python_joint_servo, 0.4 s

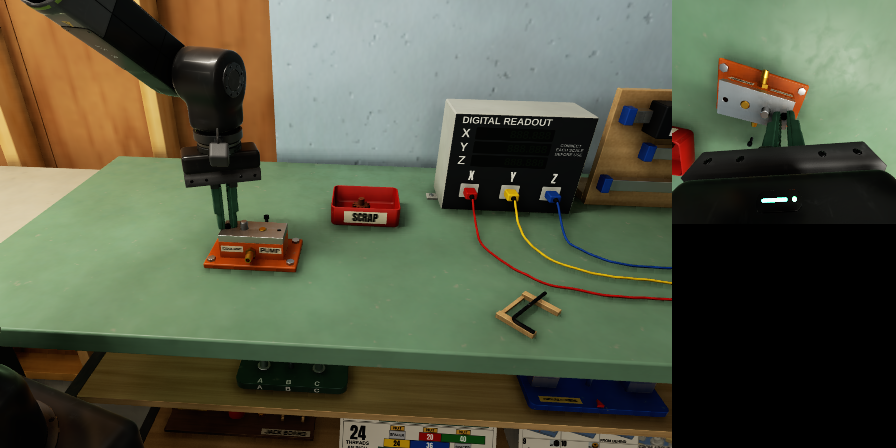R joints 2 26 101 1 53 138, 456 -74 67, 0 2 -100, -64 77 1, 8. Torso joints 439. Camera -69 -455 415, 82 30 -49, 35 -94 2
arm.servo_j([0.031, 0.448, 1.770, 0.019, 0.924, 2.405])
arm.gripper.move(0.008)
torso.move(0.439)

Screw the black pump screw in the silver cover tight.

arm.servo_j([0.031, 0.447, 1.770, 0.019, 0.923, 2.616])
arm.gripper.move(0.016)
